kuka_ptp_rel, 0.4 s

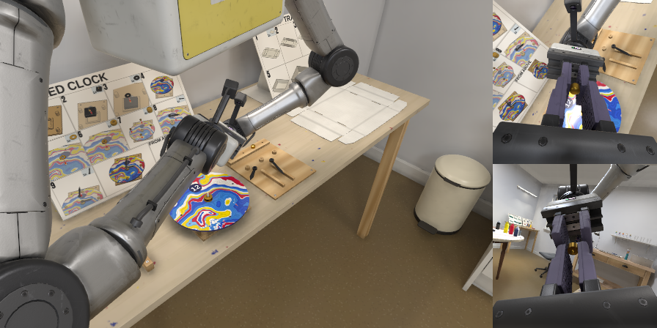R joints -30 28 -47 106 124 -81 26, -15 -21 200, -39 77 50, 89 17 43, 12. L joints -43 39 -73 136 -52 -31 -6, -30 -6 224, 39 -77 -50, -88 -17 -43, 22. Torso joints 542. Base. Camera -399 448 624, 43 -65 -63, -83 -56 1

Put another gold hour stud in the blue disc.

R: GRIP(0.0)
L: PTP_REL {A1 0.63, A2 -0.74, A3 -0.18, A4 -0.56, A5 0.68, A6 -0.22, A7 -0.41}
